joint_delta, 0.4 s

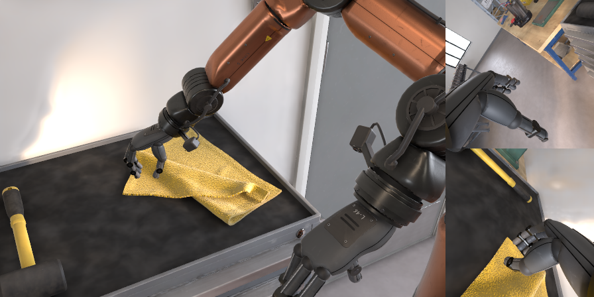R joints 67 42 19 88 123 -1 -158, 419 -616 1016, 5 0 -100, 86 -50 5, 24, tips 13 21 104, 18 58 105, 3 58 105, -10 58 103. L joints -51 29 -10 114 -63 38 88, 424 -73 1230, 0 0 -100, -100 0 0, 81, tips 13 10 103, 18 -89 104, 3 -89 105, -11 -90 102. Torso joints 289. Camera 688 193 1661, -40 -72 -57, -88 47 2

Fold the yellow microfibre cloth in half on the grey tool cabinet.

R442540463422444432610501t500499500i500500500m500501500 L500499501499502502498500 T499
